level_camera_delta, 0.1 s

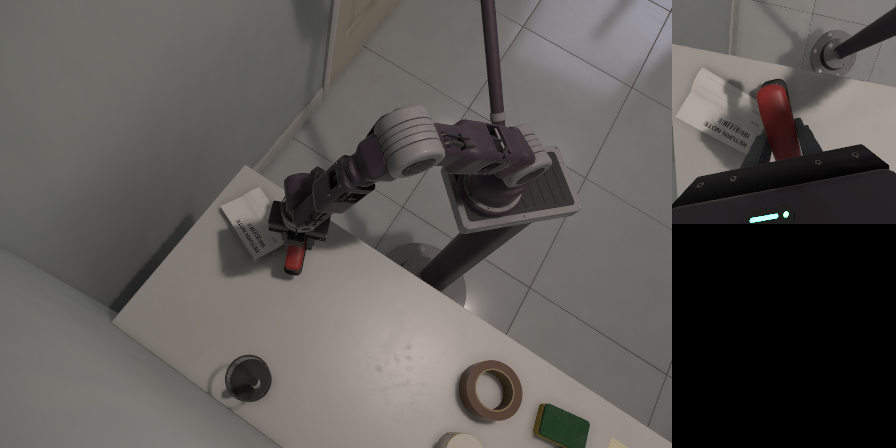R 14 987 332, 1 100 0, 98 -1 -17, 37. Camera 1844, 9 93 35, 100 -9 0

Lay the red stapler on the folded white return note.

R476498514500474501463
